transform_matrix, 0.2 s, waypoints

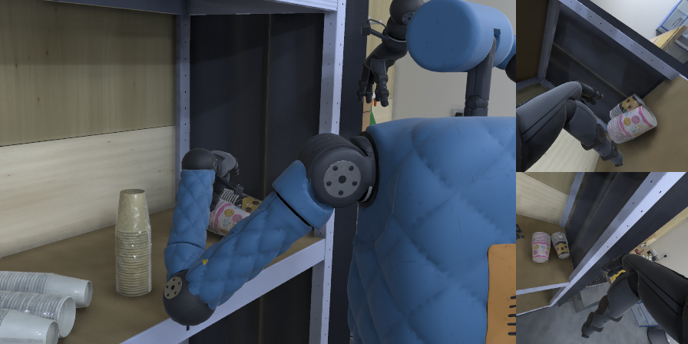R 469 25 388, 0 0 -100, 100 0 0, 96, tips 17 -13 122, 29 106 123, 6 107 125, -18 107 121. L 546 365 168, 65 -5 -76, -65 47 -60, 96, tips 17 13 122, 29 -106 124, 6 -107 125, -18 -107 121. Camera -827 560 481, 96 -20 -19, -20 -98 3
right matrix: -0.001 1.000 0.001 0.469 1.000 0.001 -0.001 0.025 -0.001 0.001 -1.000 0.388; gripper: 0.096; thumb: 0.017 -0.013 0.122; index: 0.029 0.106 0.123; middle: 0.006 0.107 0.125; ring: -0.018 0.107 0.121
left matrix: -0.384 -0.653 0.653 0.546 -0.883 0.466 -0.055 0.365 -0.268 -0.598 -0.756 0.168; gripper: 0.096; thumb: 0.017 0.013 0.122; index: 0.029 -0.106 0.124; middle: 0.006 -0.107 0.125; ring: -0.018 -0.107 0.121

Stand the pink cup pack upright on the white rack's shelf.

right matrix: -0.001 1.000 0.001 0.469 1.000 0.001 0.000 0.025 0.000 0.001 -1.000 0.388
left matrix: -0.445 -0.671 0.592 0.591 -0.825 0.565 0.020 0.344 -0.348 -0.480 -0.805 0.152; index: 0.030 -0.106 0.124; ring: -0.018 -0.106 0.121
